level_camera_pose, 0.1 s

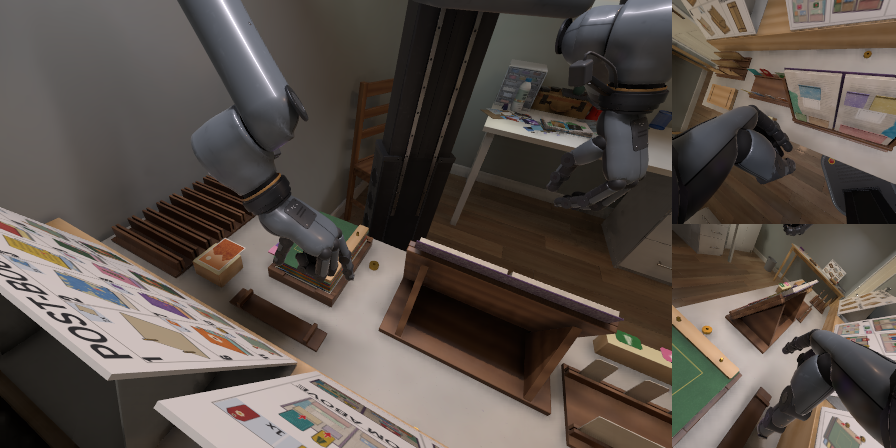R -9 362 324, 0 100 0, 95 0 -31, 70, tips 17 -12 122, 29 105 124, 6 44 76, -13 40 66. L 385 242 408, -13 90 43, -42 -44 79, 10, tips 17 -33 124, 25 -60 124, 6 -61 125, -14 -61 121. Base. Camera 513, 5 64 77, 100 -8 0
R498590331500600500595500469070t500500500i500500500m500500500r500500500 L596560352487590543458456579010t500500500i500500500m500500500r500500500 B500500500

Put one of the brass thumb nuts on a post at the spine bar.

R498590331500600500595500469048t500516500i498484500 L596560352487590543458456579011m500501499
